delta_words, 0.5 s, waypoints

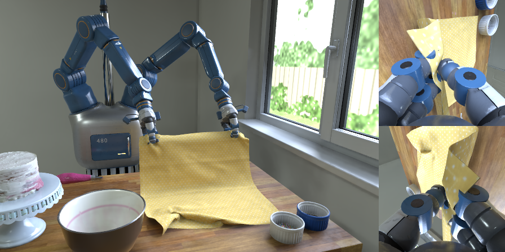R -135 275 949, 28 78 -56, -13 61 78, 0, tips 0 -4 116, 17 10 120, -18 9 120. L 181 274 1034, 25 81 -53, 13 -57 -81, 0, tips 0 6 116, 16 -9 120, -17 -8 120. Camera 469, 0 23 97, 100 -1 0

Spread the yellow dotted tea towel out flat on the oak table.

R left 20 down 73 away 71 tipaway 13 tipleft 9t500504497i498495498m503495498 L left 18 down 73 away 73 tipaway 12 ccw 1 tipleft 8t500494497i499504498m501503498
